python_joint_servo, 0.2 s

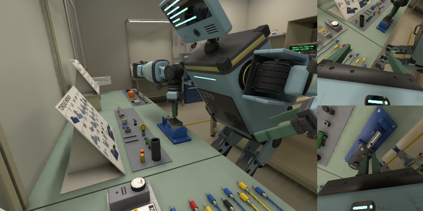R joints 125 20 -88 131 -85 91 151, 313 -41 94, 0 -1 -100, -63 -78 1, 10. L joints 135 127 -88 128 140 -78 -64, 274 406 195, 34 -75 -58, -91 -41 0, 110. Torso joints 331. Base. Camera 631 651 368, -31 -91 -28, -94 34 -6
right.servo_j([2.190, 0.341, -1.537, 2.293, -1.490, 1.585, 2.635])
right.gripper.move(0.010)
left.servo_j([2.350, 2.214, -1.545, 2.232, 2.447, -1.364, -1.119])
left.gripper.move(0.110)
torso.move(0.331)
base.move(0.000, 0.000, 0.000)

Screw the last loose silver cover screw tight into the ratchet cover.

right.servo_j([2.180, 0.340, -1.528, 2.299, -1.496, 1.596, 2.390])
